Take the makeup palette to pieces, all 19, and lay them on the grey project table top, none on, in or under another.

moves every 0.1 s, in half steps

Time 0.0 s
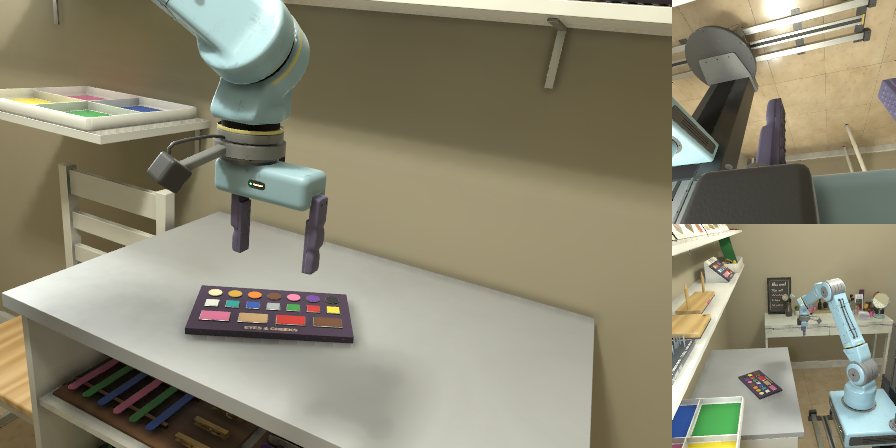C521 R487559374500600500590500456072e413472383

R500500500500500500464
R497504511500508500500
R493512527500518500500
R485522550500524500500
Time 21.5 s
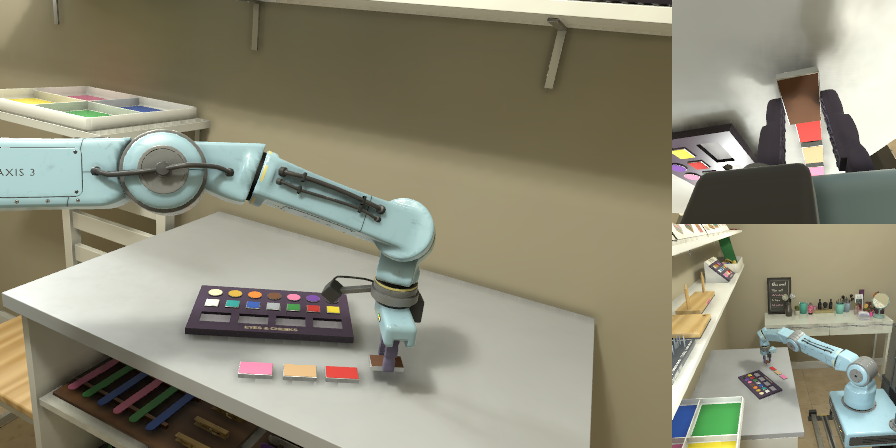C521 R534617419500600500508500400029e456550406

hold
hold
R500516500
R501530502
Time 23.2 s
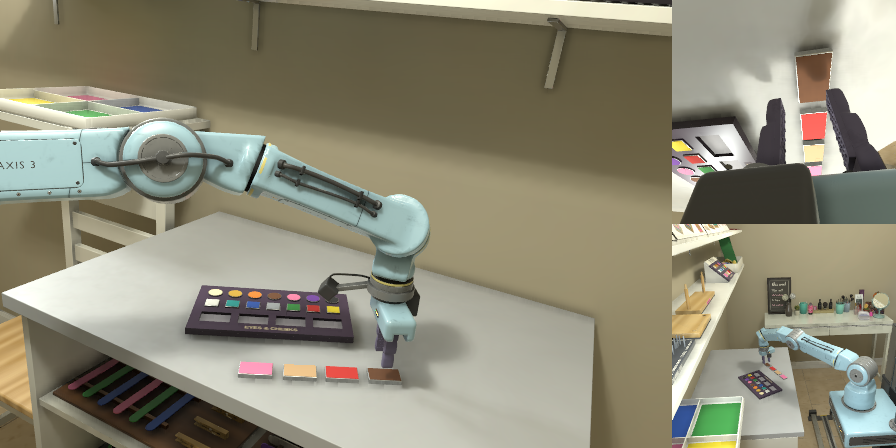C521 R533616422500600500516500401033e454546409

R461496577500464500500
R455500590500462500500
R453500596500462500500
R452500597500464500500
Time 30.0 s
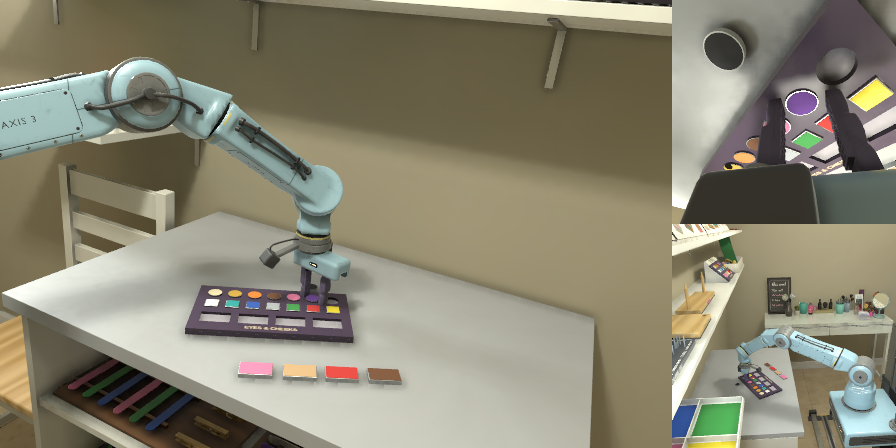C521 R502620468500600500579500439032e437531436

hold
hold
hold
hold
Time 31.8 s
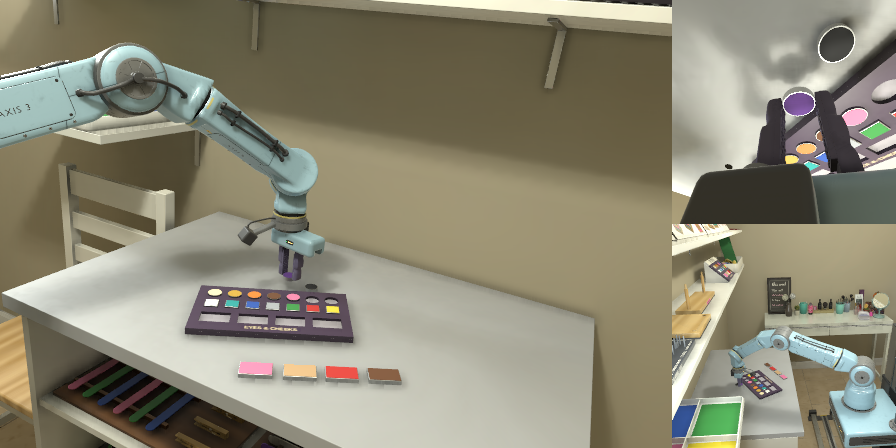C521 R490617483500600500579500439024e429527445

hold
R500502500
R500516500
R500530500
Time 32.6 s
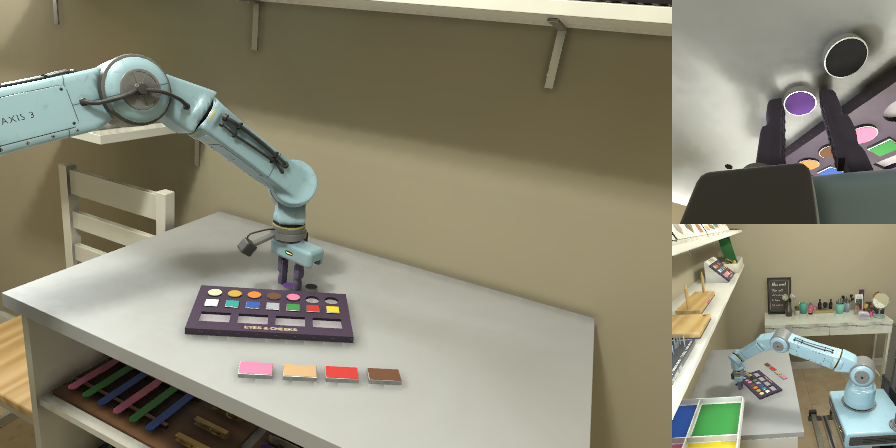C521 R490622483500600500579500439032e430531445

hold
hold
hold
R500482500
R499466498
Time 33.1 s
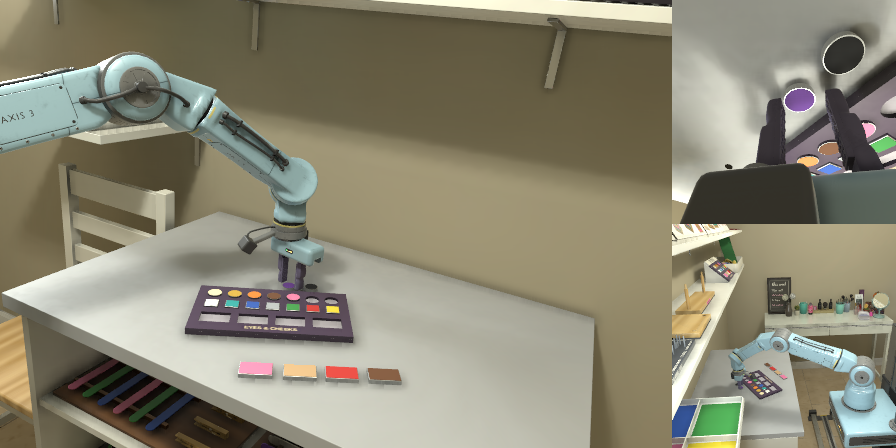C521 R490620483500600500579500439032e430530445

R503462485
R506470467
R511482450
R512492445
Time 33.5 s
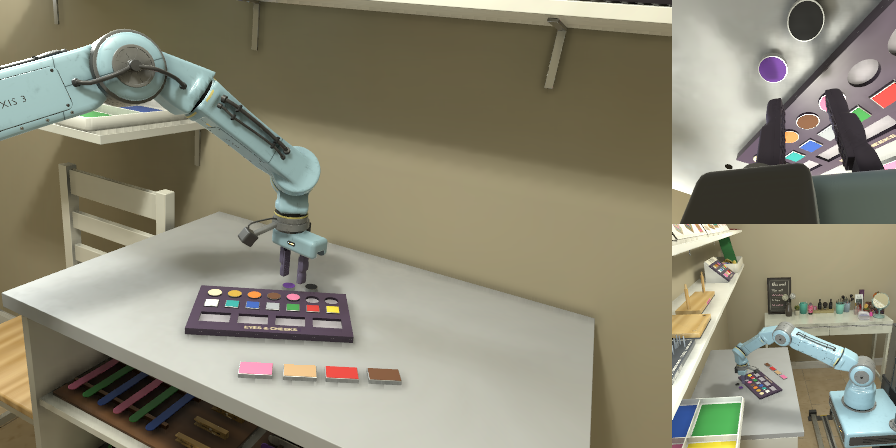C521 R491614477500600500579500439032e430523441

R512500449
R507502459
R505500476
R502500492
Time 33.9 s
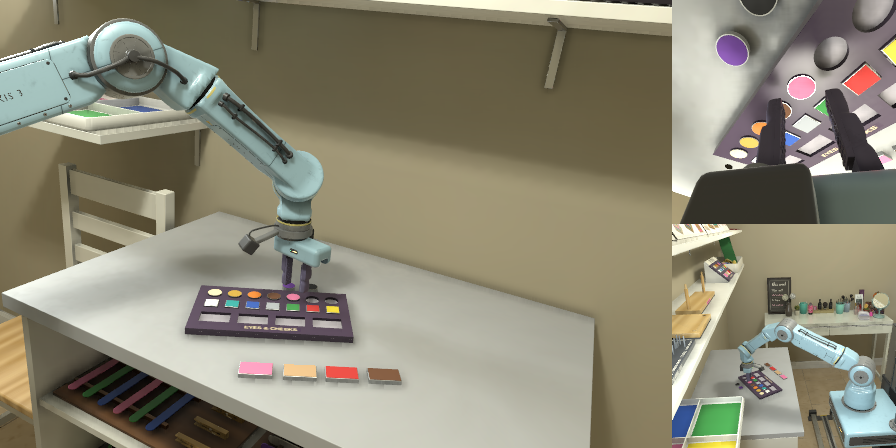C521 R493614468500600500579500439032e432519437

hold
hold
R498516501
R497532499
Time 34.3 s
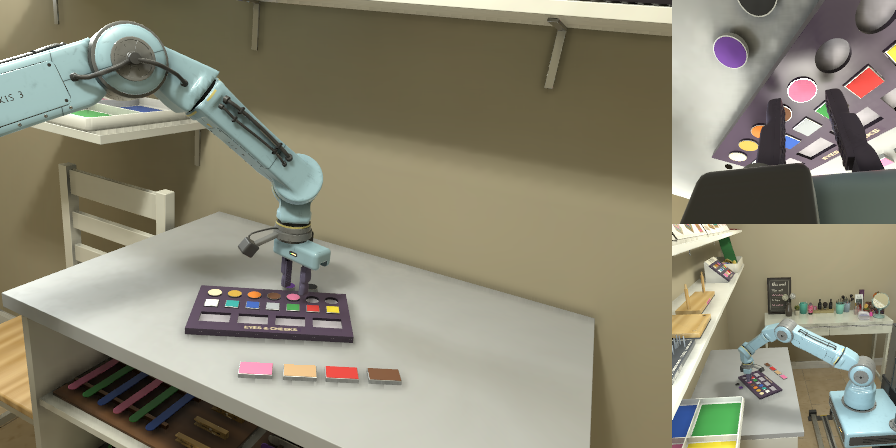C521 R492617468500600500579500439032e432520437

R497530499500498500500
R501514497
R501506497
R503504498
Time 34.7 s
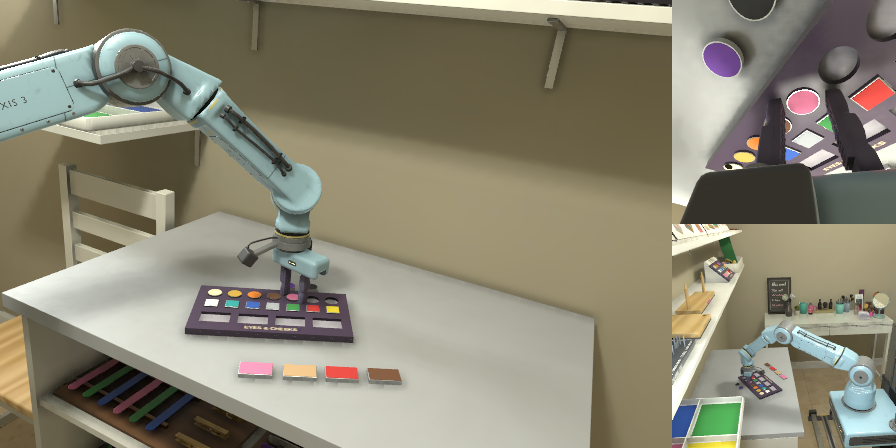C521 R492620468500600500580500440032e433522438

hold
R502500499500500500468
hold
hold
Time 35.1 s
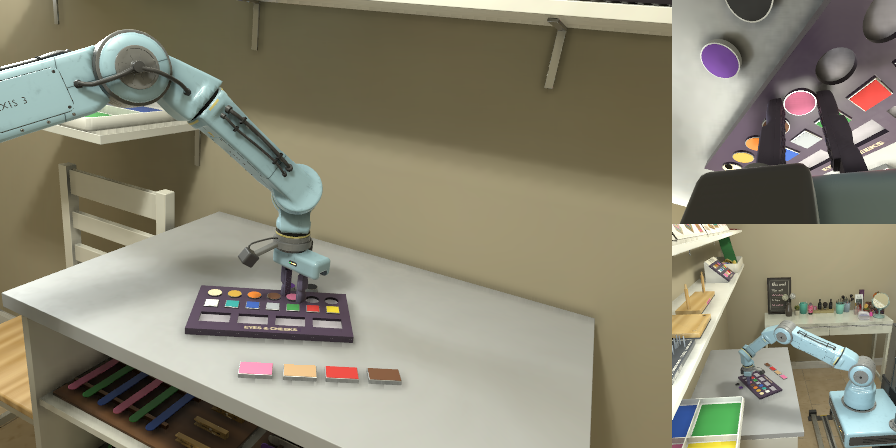C521 R493620467500600500580500440025e433522437

hold
hold
hold
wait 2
R498488501
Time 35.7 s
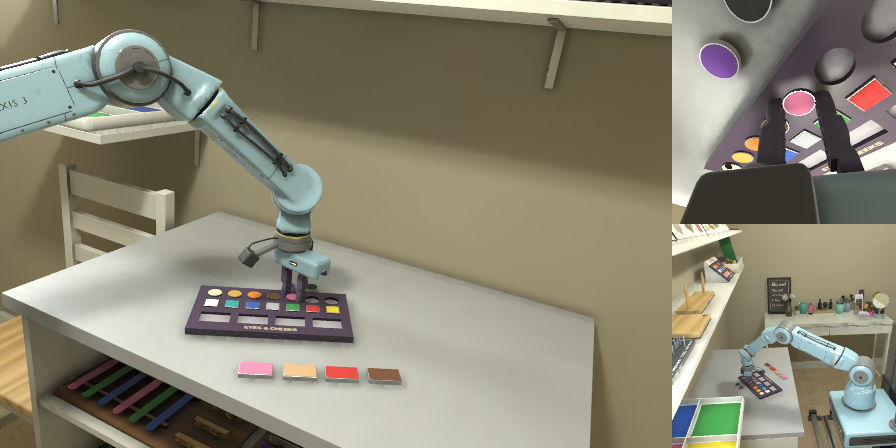C521 R493620467500600500580500440024e433522437

R495474503
R482470517
R470478533
R458490547
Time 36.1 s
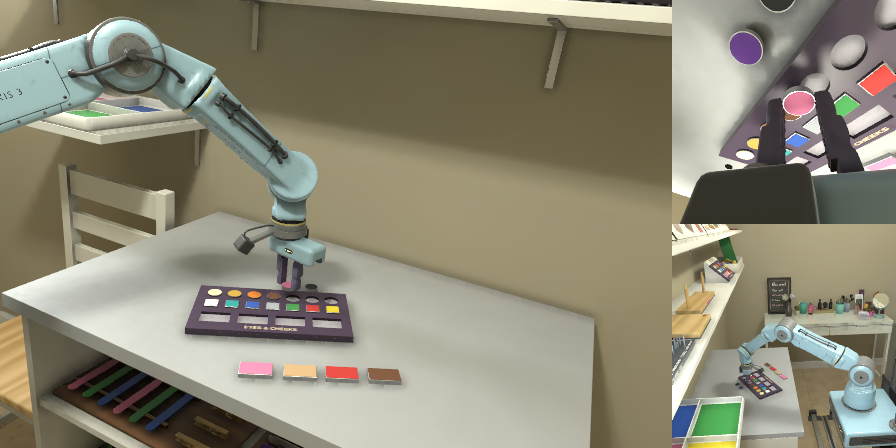C521 R489615471500600500580500440024e430518439

R449498552
R451508551
R462516542
R479514524
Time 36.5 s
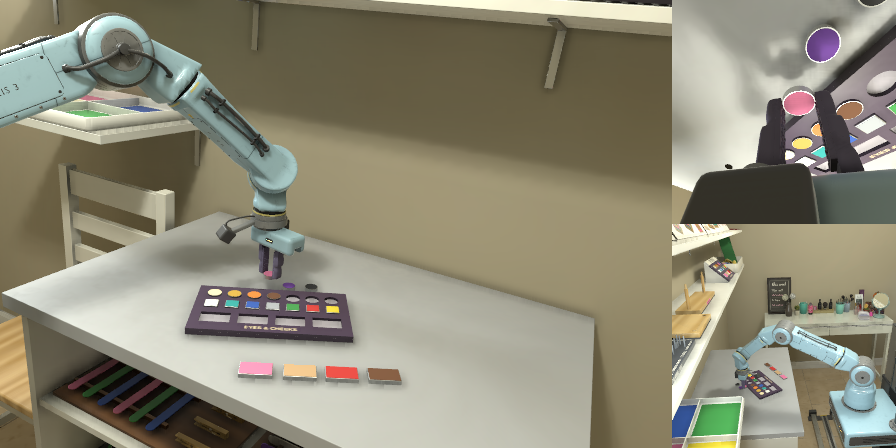C521 R479616482500600500580500440024e424518445

hold
hold
hold
R500516500
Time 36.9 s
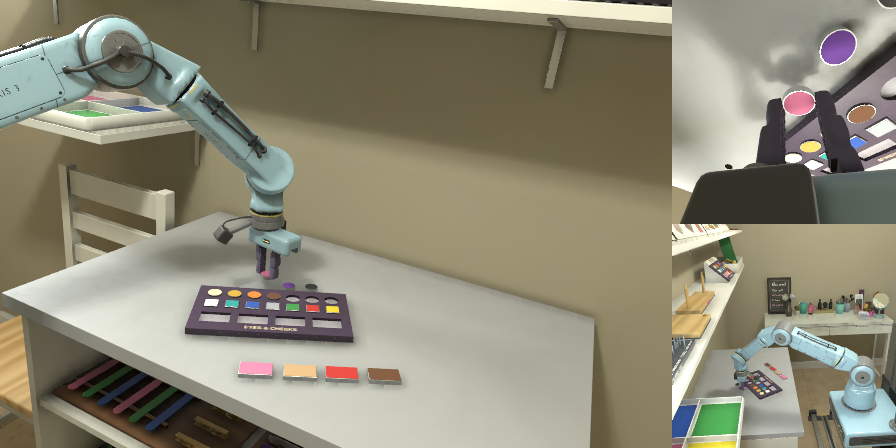C521 R479617482500600500580500440024e423518446

R500530500
R500530500e500520512
R500516500500500500514e497510506
R500506500500500500508
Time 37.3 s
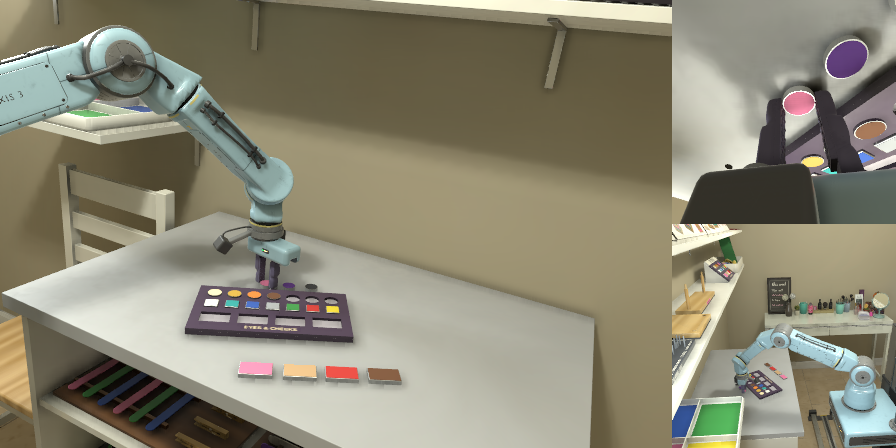C521 R479622482500600500580500440024e424522447

hold
hold
hold
hold
R498482501
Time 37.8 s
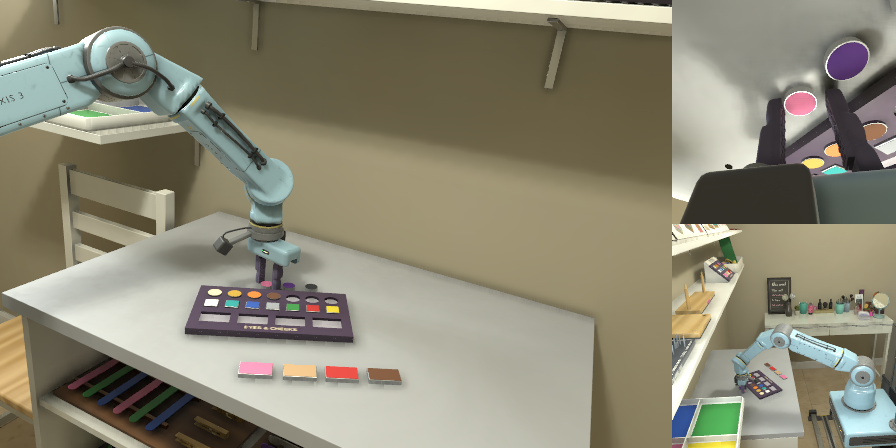C521 R479622482500600500580500440032e424522447

R499466498
R504464484
R511472466
R518484451
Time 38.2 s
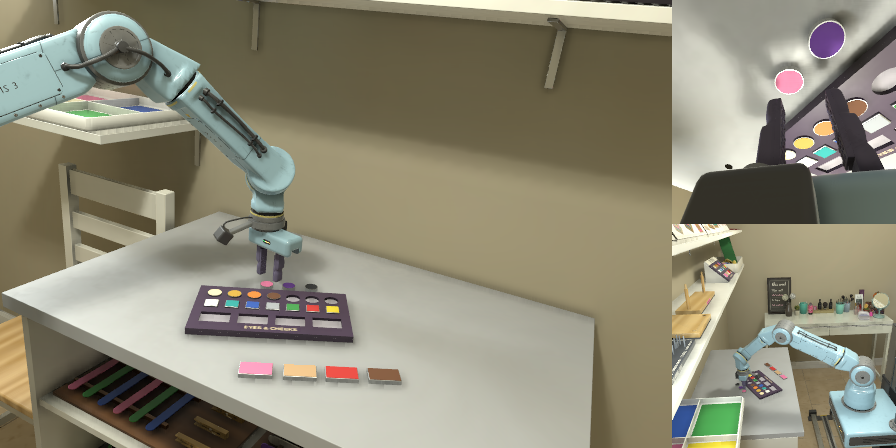C521 R479616479500600500580500440032e423517445

R519492445
R517500449
R513498458
R508498474
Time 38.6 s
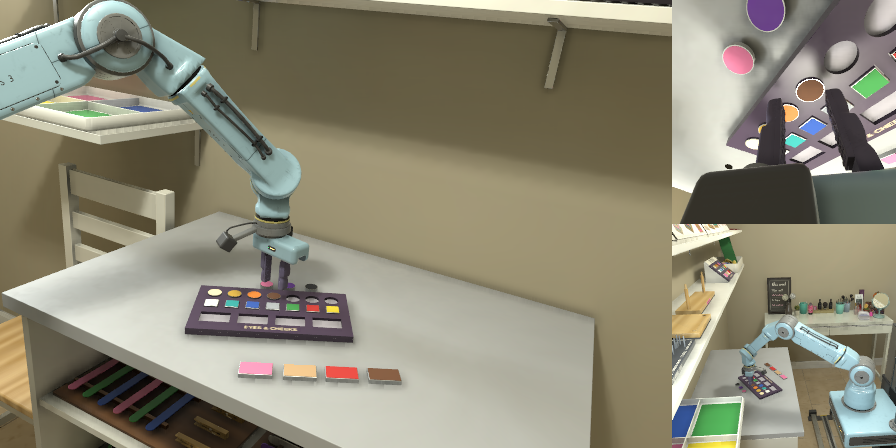C521 R483615468500600500580500440032e426513439

hold
hold
hold
R500518500
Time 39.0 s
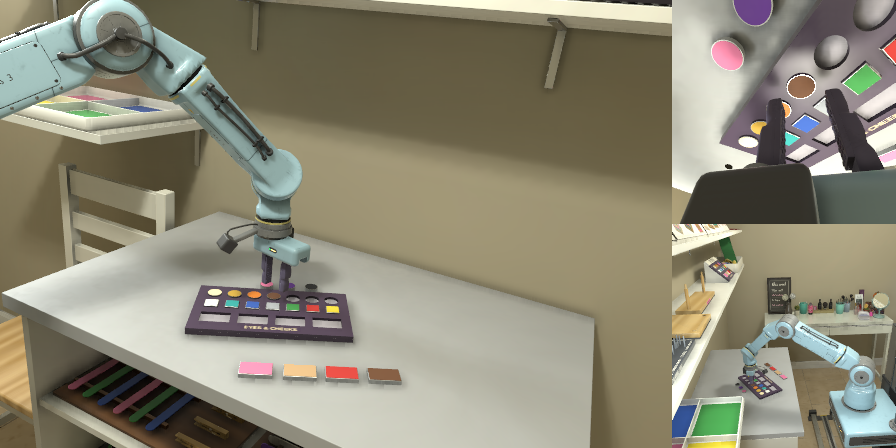C521 R483615467500600500580500440032e427513438

R498534501
R498530501
R498514501
R502506499
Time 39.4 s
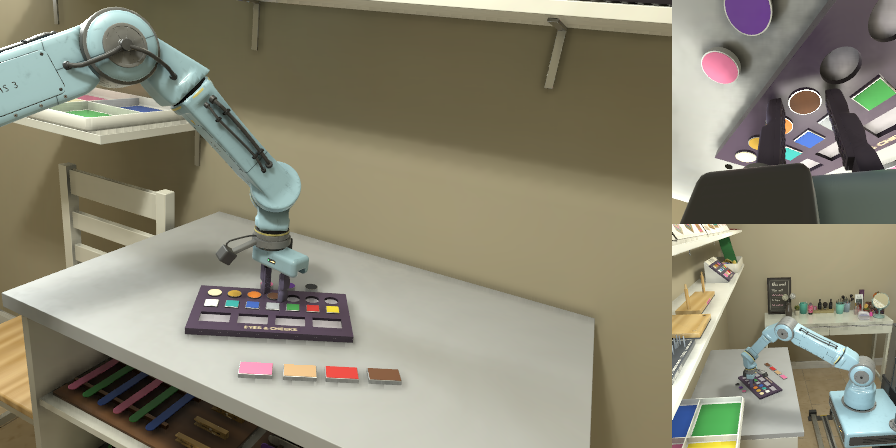C521 R483620467500600500580500440032e428516439

R503504498
hold
R502502499500500500468
hold
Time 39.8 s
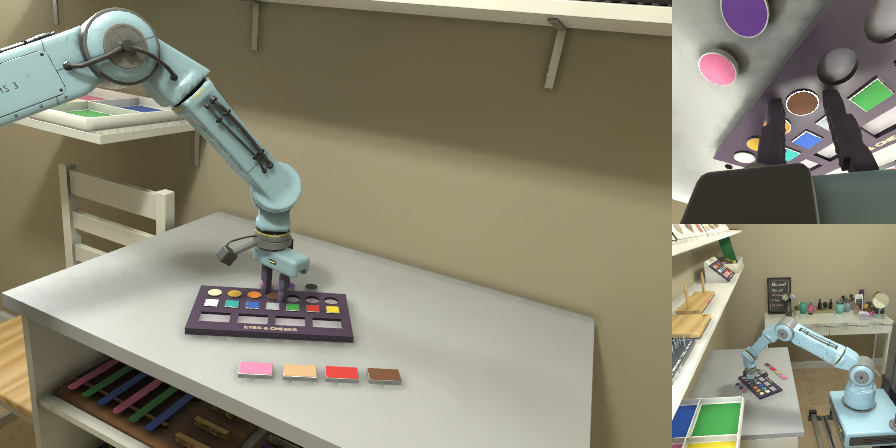C521 R484620467500600500580500439027e428516439

hold
hold
hold
hold
R498488501
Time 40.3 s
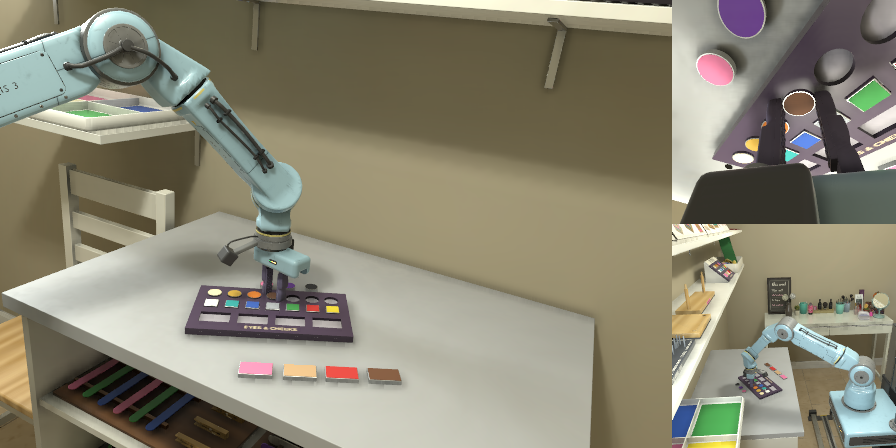C521 R484620467500600500580500439024e428516439

R493476504
R479470516
R465476532
R451486547
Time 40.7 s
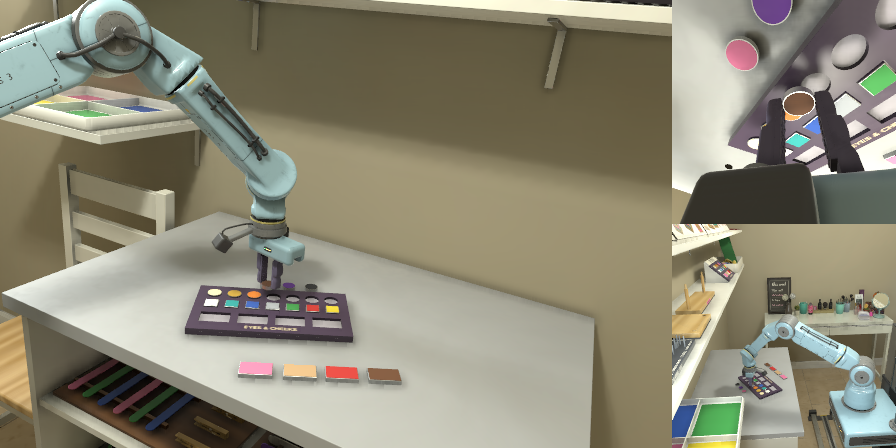C521 R481615469500600500580500439024e424512440

R441496554
R446508551
R458518540
R475516521
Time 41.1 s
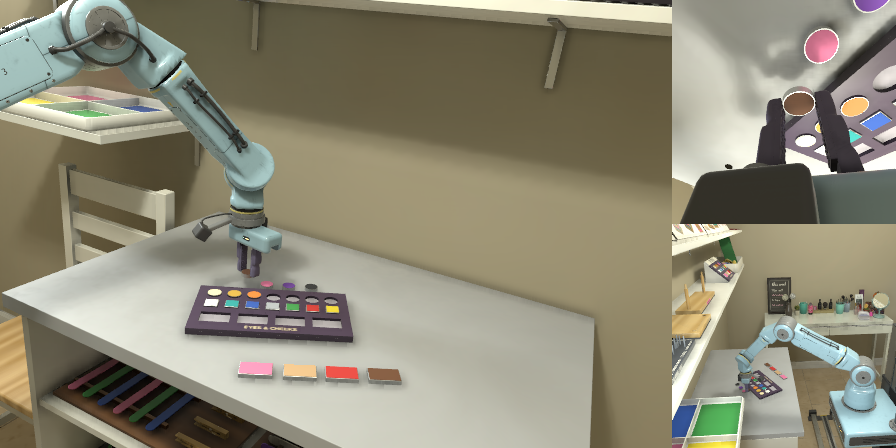C521 R469616481500600500580500440024e418512447

hold
hold
hold
R501516502
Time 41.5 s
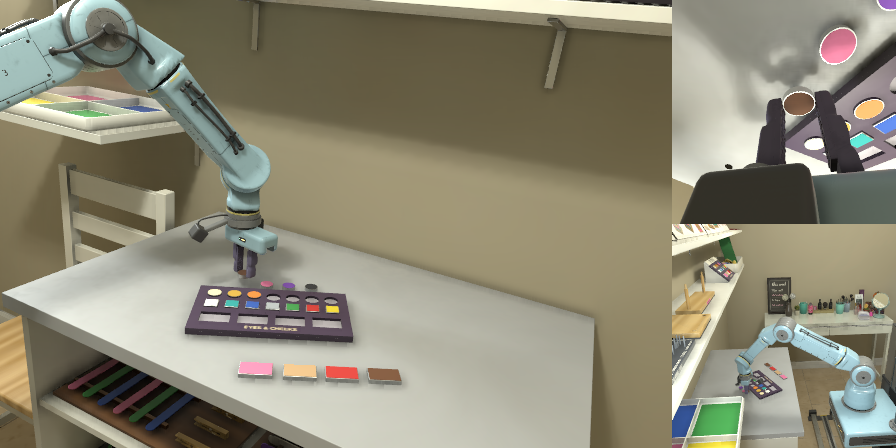C521 R468617482500600500580500439024e417512447

R500530500
R500528500
R500516500500500500514
R500506500500500500508
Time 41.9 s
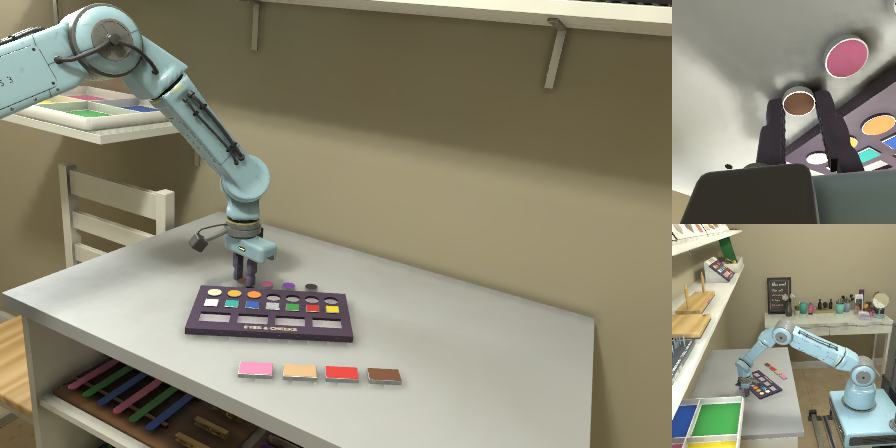C521 R468622482500600500580500440024e418515448

hold
hold
hold
hold
R500482500
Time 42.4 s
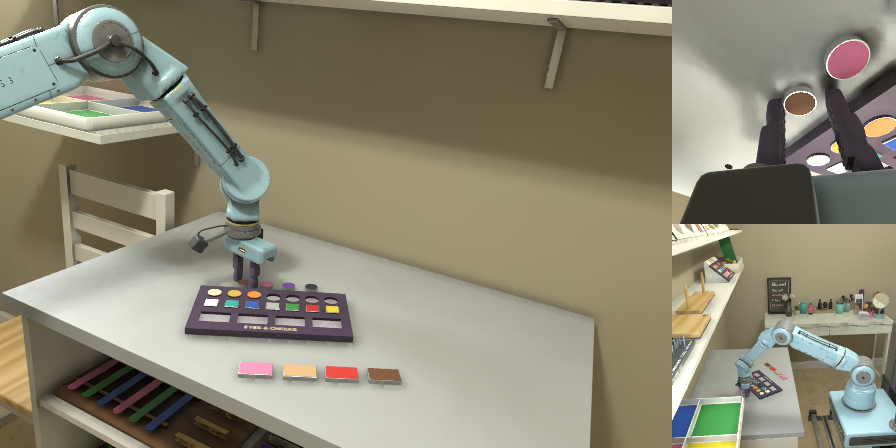C521 R468622482500600500580500439032e418515448

R501466497
R507464484
R513472467
R523482452
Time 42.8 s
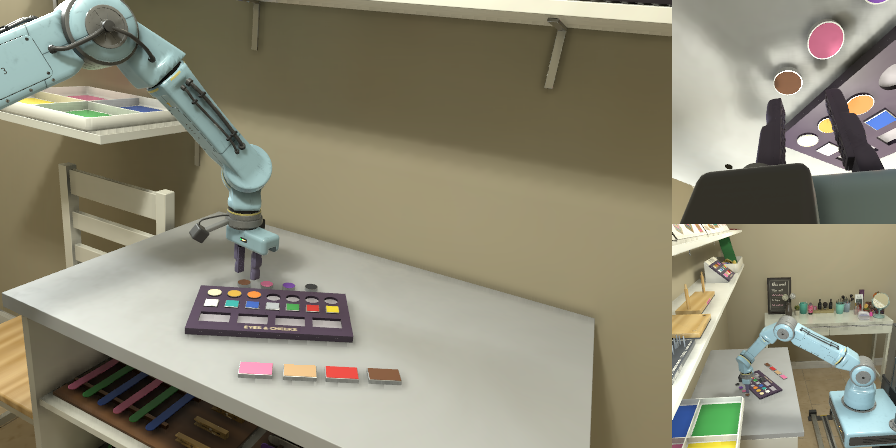C521 R468616479500600500580500440032e418510445

R527494446
R524500449
R517500458
R509500476
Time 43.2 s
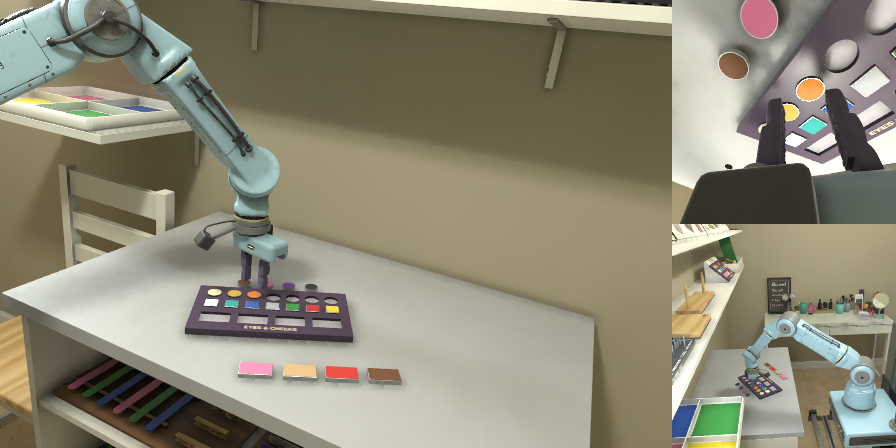C521 R474615468500600500580500440032e422507439

hold
hold
hold
R500516500
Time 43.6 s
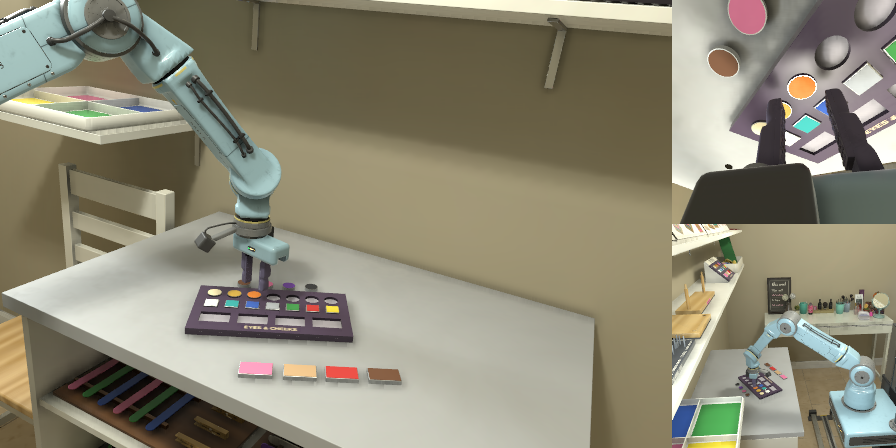C521 R474615466500600500580500440032e422507439

R500530500
R500528500
R500516500
R502506499
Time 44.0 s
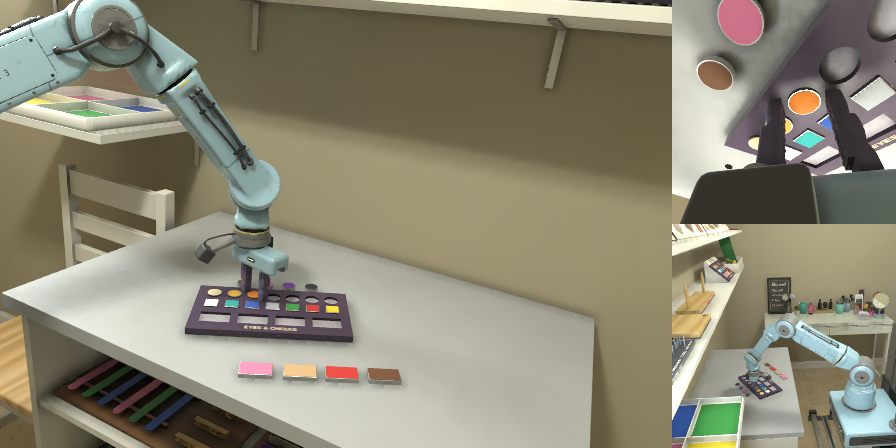C521 R474620466500600500580500440032e424510440

R503502498
R503502498500500500468
hold
hold
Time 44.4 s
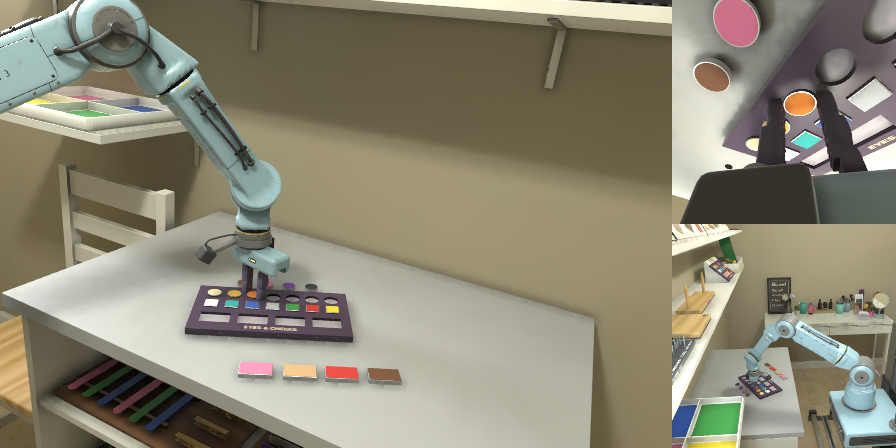C521 R475620466500600500580500440025e424511439

hold
hold
hold
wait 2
R498488501
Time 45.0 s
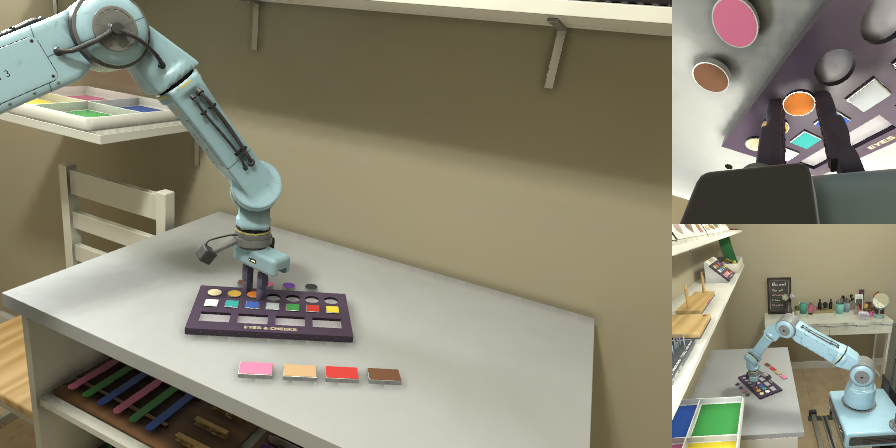C521 R475620466500600500580500440024e424511439

R495474503
R479470516
R461478532e462480522
R443488546
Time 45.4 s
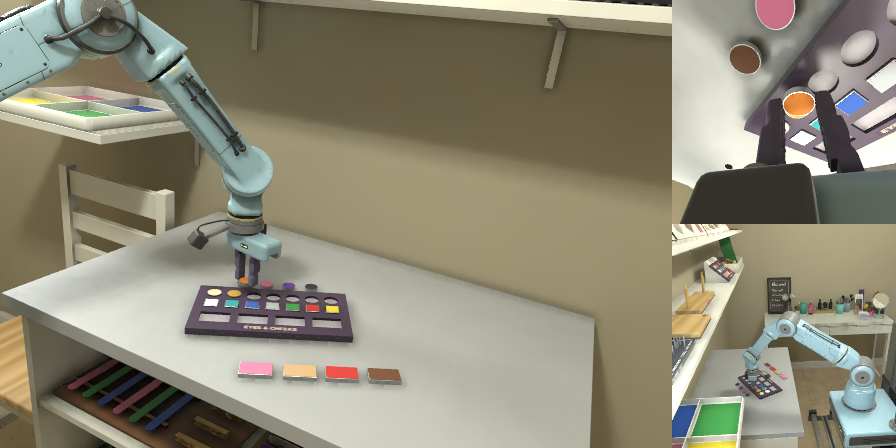C521 R471615470500600500580500439024e420507441

R434496554
R440508548
R453516538
R473512522
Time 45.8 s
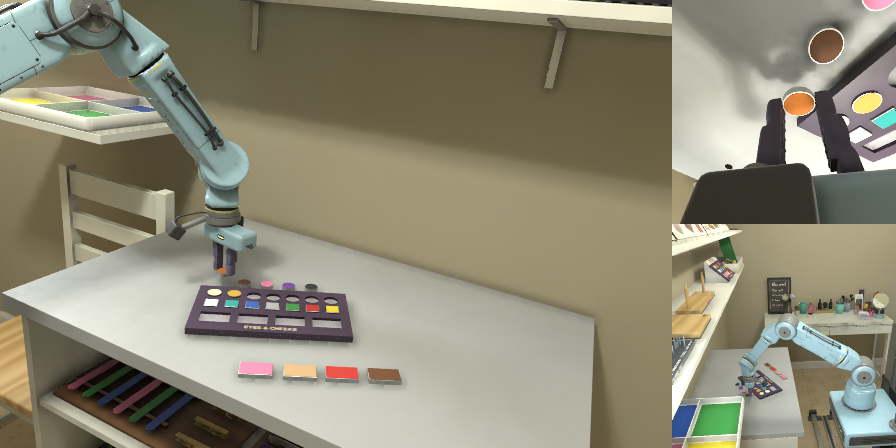C521 R457617480500600500580500440024e412506448

hold
hold
hold
R500516500
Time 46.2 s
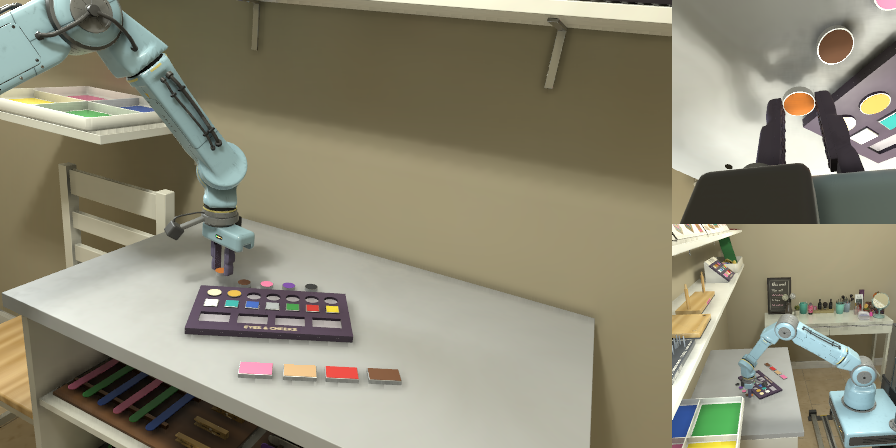C521 R457617481500600500580500440024e411506448

R500532500
R500530500
R500516500502500499515
R500506500502500499508
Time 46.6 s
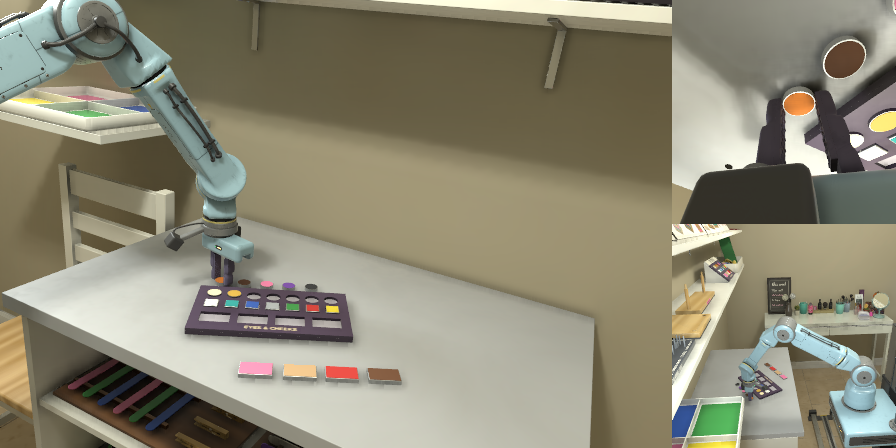C521 R457622481500600500580500440027e413510449

hold
hold
hold
hold
R500482500
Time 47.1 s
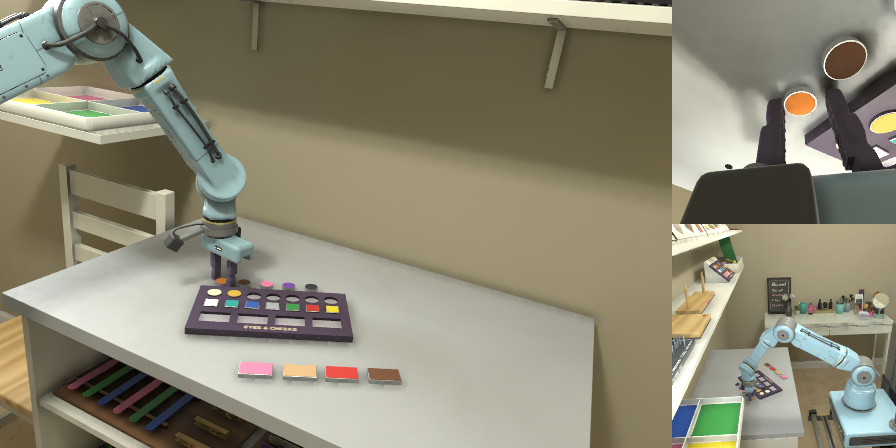C521 R457622481500600500580500440032e413510449

R501466497
R509462483
R518470467
R528482452
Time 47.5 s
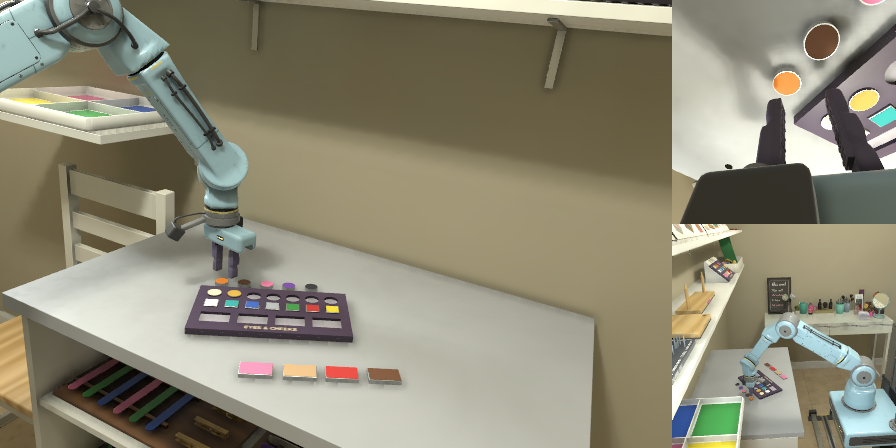C521 R458616478500600500580500440032e412505446

R531494445
R530502448
R523502459
R512500477
